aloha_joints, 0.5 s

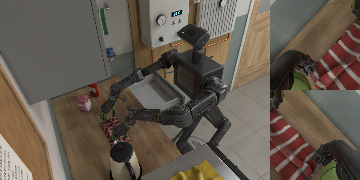R joints 52 30 -45 88 39 -74 24, 604 -163 949, 2 0 -100, 97 25 2, 44, tips 15 17 125, 21 76 125, 4 76 125, -13 77 121, -28 79 109. L joints 96 19 -114 82 61 -48 68, 609 40 951, 2 0 -100, -98 21 -2, 43, tips 15 -18 125, 21 -76 126, 4 -76 125, -12 -77 122, -28 -78 110. Torso joints 464. Base. Camera 798 879 2002, -28 -73 -62, -90 43 -9
[1.679, 0.329, -1.996, 1.423, 1.067, -0.832, 1.192, 0.45, 0.015, -0.018, 0.125, 0.021, -0.076, 0.126, 0.004, -0.076, 0.125, -0.012, -0.077, 0.122, -0.028, -0.078, 0.110, 0.908, 0.532, -0.786, 1.544, 0.688, -1.286, 0.426, 0.46, 0.015, 0.017, 0.125, 0.021, 0.076, 0.125, 0.004, 0.076, 0.125, -0.013, 0.077, 0.121, -0.028, 0.079, 0.109, 0.464, 0.000, 0.000, 0.000]

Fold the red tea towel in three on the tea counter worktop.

[1.643, 0.324, -2.001, 1.406, 1.033, -0.811, 1.199, 0.45, 0.015, -0.018, 0.125, 0.021, -0.076, 0.126, 0.004, -0.076, 0.125, -0.012, -0.077, 0.122, -0.028, -0.078, 0.110, 0.883, 0.530, -0.792, 1.525, 0.680, -1.247, 0.412, 0.46, 0.015, 0.018, 0.125, 0.021, 0.077, 0.125, 0.004, 0.076, 0.125, -0.013, 0.077, 0.121, -0.028, 0.079, 0.109, 0.464, 0.000, 0.000, 0.000]
